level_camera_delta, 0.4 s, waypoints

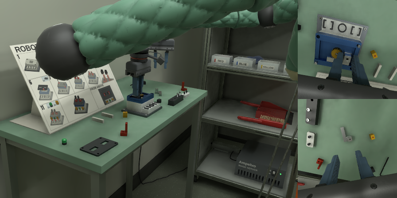R 65 292 1368, 0 100 0, -100 0 2, 34. L -29 344 1115, -1 100 1, -49 0 -87, 19. Base. Camera 1224, 1 32 95, 100 -4 0

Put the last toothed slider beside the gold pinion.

R490557492 L495474484500494500500 B500500500
